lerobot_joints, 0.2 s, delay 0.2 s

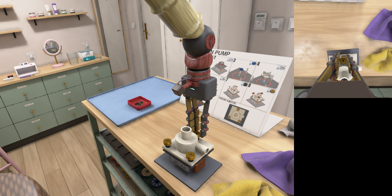R joints 7 21 30 85 0 43 -5, 632 -69 103, 1 0 -100, -2 -100 0, 23. Torso joints 255. Camera 209 -385 466, 54 73 -42, 77 -63 -11
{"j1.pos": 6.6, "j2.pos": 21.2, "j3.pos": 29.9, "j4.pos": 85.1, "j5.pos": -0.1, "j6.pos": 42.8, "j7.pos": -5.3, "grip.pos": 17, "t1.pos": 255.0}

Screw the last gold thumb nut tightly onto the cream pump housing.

{"j1.pos": 7.2, "j2.pos": 20.9, "j3.pos": 30.1, "j4.pos": 85.4, "j5.pos": -0.1, "j6.pos": 42.7, "j7.pos": 35.8, "grip.pos": 29, "t1.pos": 255.0}
